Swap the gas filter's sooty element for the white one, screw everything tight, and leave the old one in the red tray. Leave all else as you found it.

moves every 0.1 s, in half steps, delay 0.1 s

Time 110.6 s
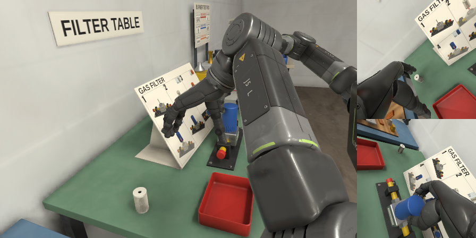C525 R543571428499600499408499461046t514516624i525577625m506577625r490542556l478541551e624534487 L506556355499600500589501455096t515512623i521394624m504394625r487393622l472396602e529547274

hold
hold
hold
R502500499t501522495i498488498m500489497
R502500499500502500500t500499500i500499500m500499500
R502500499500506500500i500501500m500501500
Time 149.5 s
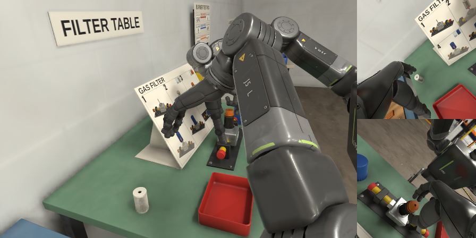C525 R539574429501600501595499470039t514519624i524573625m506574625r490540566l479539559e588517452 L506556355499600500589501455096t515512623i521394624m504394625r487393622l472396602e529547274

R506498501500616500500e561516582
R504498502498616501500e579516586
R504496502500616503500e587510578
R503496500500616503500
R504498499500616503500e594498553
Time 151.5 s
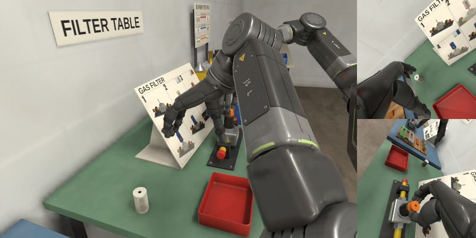C525 R543574429500600499434499425024t515526624i524566625m506565626r490540566l479539559e625515477 L506556355499600500589501455096t515512623i521394624m504394625r487393622l472396602e529547274

R502498499500478500500i500496500m500500499
R503498500500462500500t500501500i500499500m500498499
R503498500500430500500t500509498i500498499m500496498r500500499
R503498500500402500500t501515496i499495498m500492497r500500497l501500498
R503498500500386500500t501516496i499493498m500491497
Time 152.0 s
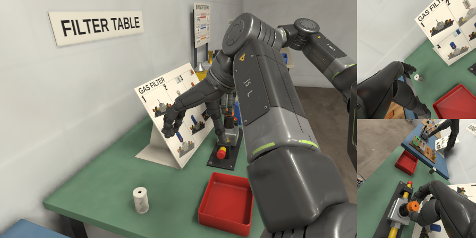C525 R542574429500600499459500409022t515527624i524564625m506564626r490540566l479539559e620521479 L506556355499600500589501455096t515512623i521394624m504394625r487393622l472396602e529547274

R502498499500382500500t501516496i499493498m500490496r500500497l501500497
R503498500500382500500t500516496m499489496r500500497l501500497e404514445
R504498499502384499500i498492497
R504498499503382500500r500500497l500500498
R503498500502382499500r500500497l500500498e430506432
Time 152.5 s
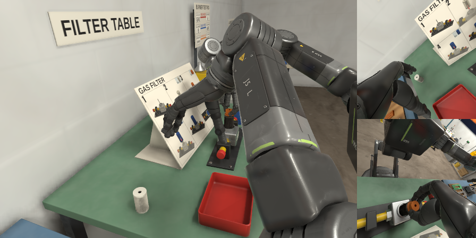C525 R540574430501600499555499417020t516529624i524563625m506564626r491540561l480539555e597528470 L506556355499600500589501455096t515512623i521394624m504394625r487393622l472396602e529547274

R503498500502392499500e451470424
R503498500503402500500t500516495i499493498r500501498l500501498e472432412
R503496500502402503500e489418409
R501496502501392502500e497436424
R501498502503386500500t499516495r499501499l500501499
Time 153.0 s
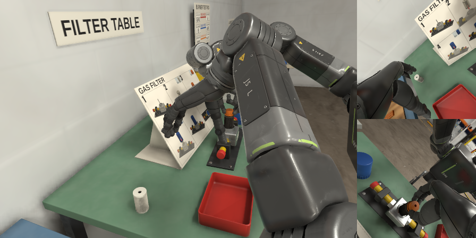C525 R539574428501600500600499496020t516529624i523563625m505563626r491540558l479540553e587519451 L506556355499600500589501455096t515512623i521394624m504394625r487393622l472396602e529547274

R503498500503384500500e512474482
R503498500501382502500
R503498500501382502500m500489495r500501499l500501499
R503498500500382503500e540476528
R503498500500382503500
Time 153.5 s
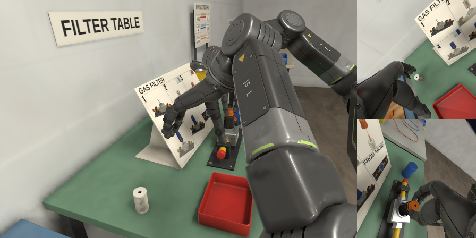C525 R539574426501600501556499583019t516529624i523563625m505563626r490541557l478541552e590512447 L506556355499600500589501455096t515512623i521394624m504394625r487393622l472396602e529548274

R501498502500382503500
R501496502500382503500
R501496502500382503500t498515495r500501499e569510576
R501496502500382503500
R502496499498382501500
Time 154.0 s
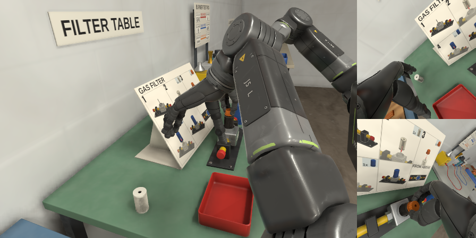C525 R541574425500600500458500591020t515529624i523563625m505563626r490542556l478542551e604510462 L506556355499600500589501455096t515512623i521394624m504394625r487393622l472396602e529547274

R503496500498384501500e574558587
R504498499498384501500
R504498499500388500500
R504498499500392500500e546564551
R503498498498398501500
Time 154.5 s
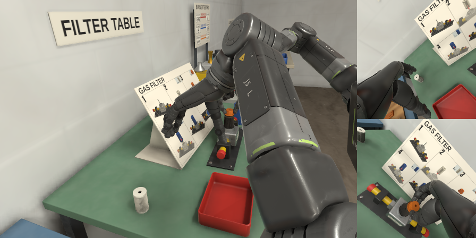C525 R543574427500600500400500503019t514529624i523563625m505563626r490543556l478542551e622527484 L506556355499600500589501455096t515512623i521394624m504394625r487393622l472396602e529547274

R503498498498406501500e502574530
R504498499497436500500
R503498500t502516496
R503498498500494500500
hold
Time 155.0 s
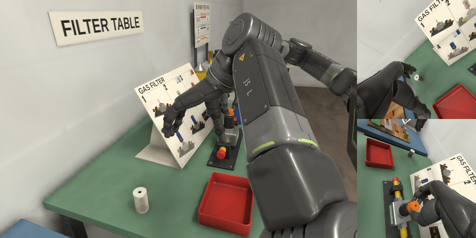C525 R543574428500600498413499450019t514529624i523563625m505563626r490543556l478542551e623538488 L506556355499600500589501455096t515512623i521394624m504394625r487393622l472396602e529547274

hold
Rt501509498i500496499m500493497
R502498499500504497500t500501500i500499500m500499500
R502498499500508497500t500499500i500501500m500501500
R502498499500514500500t500498500i500502500m500502500
R503500500500532500500t500498500i500502500m500503500
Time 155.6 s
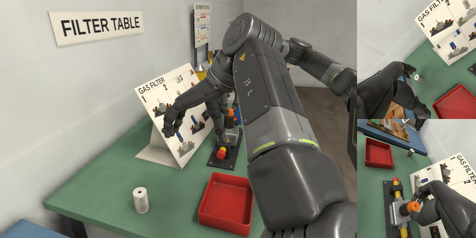C525 R543574428500600499412500452021t513527624i524563625m505564626r490543556l478542551e623537488 L506556355499600500589501455096t515512623i521394624m504394625r487393622l472396602e529547274

R503498500500554500500t500498500i500503500m500503500
R502498499500576500500t501493500i500508500m500509500r500499502l500499501
R502498499500592500500t501494500i500509500m501508499r500498506l501498505
R502498499500602500500i500506500r500499504l500499504
R500496500502612499500t501499500r500498504l500499503e437434439
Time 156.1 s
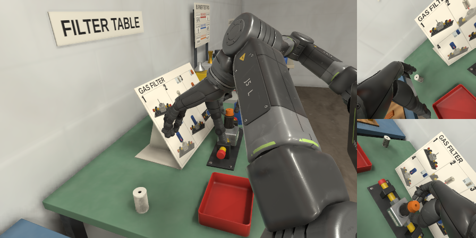C525 R543574427500600498400500501036t514521624i524571625m505572626r490542558l478540552e621530484 L506556355499600500589501455096t515512623i521394624m504394625r487393622l472396602e529547274

R499496498502616499500r500499505l500500502
R499496498503616500500
R502498499503616500500l500500502e425454416
R504498499502616499500r500500502l500500502e439444404
R504498499500618497500e452438394
